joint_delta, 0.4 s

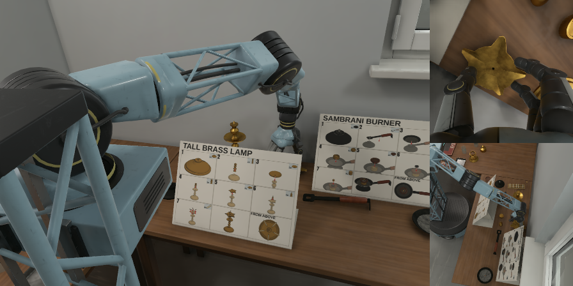R joints 37 91 36 49 -47 53 -125, 845 -323 44, -2 3 -100, -52 85 3, 139, tips 0 -67 184, 30 34 177, 0 95 176, -30 34 178. Torso joints 723. Camera -279 -336 805, 83 23 -50, 22 -97 -7

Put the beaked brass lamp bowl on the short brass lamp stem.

R500500500499500501499501t500499500i500511501m500501500r500511501
